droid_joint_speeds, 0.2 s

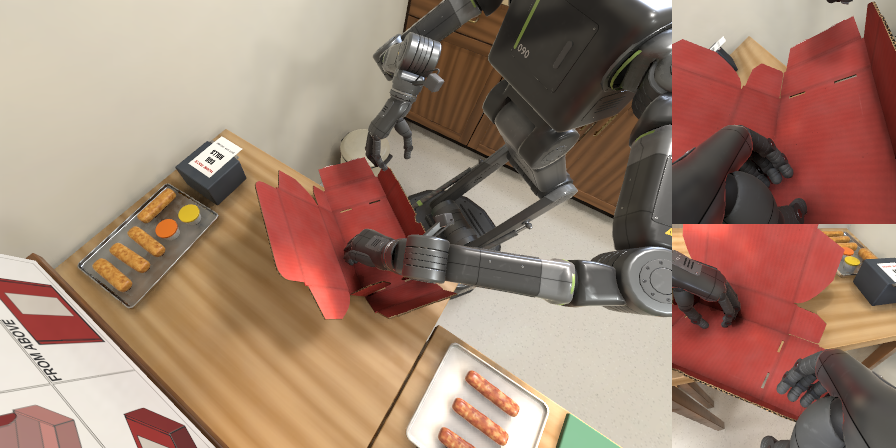R joints 44 18 -49 121 36 -98 78, 387 25 958, -20 43 -88, 98 0 -22, 46, tips 15 17 124, 21 77 126, 4 77 125, -13 78 121, -27 80 110. L joints 62 48 -68 84 93 -56 -37, 521 213 877, 0 0 -100, -47 88 0, 25, tips 20 -27 124, 21 -67 124, 4 -69 125, -12 -70 121, -26 -71 110. Torso joints 321. Base. Camera 682 444 1539, -15 -45 -88, -94 34 -1

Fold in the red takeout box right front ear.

[-0.30, 0.20, -0.27, 0.76, -0.60, -0.09, 0.29, 0.52, 0.000, 0.000, 0.000, 0.000, 0.000, 0.000, 0.000, 0.000, 0.000, 0.000, 0.000, 0.000, 0.000, 0.000, 0.000, 0.05, 0.14, 0.03, 0.35, -0.07, -0.07, 0.26, 0.77, 0.000, 0.000, 0.000, 0.000, 0.000, 0.000, 0.000, 0.000, 0.000, 0.000, 0.000, 0.000, 0.000, 0.000, 0.000, 0.001, 0.000, 0.000, 0.00]
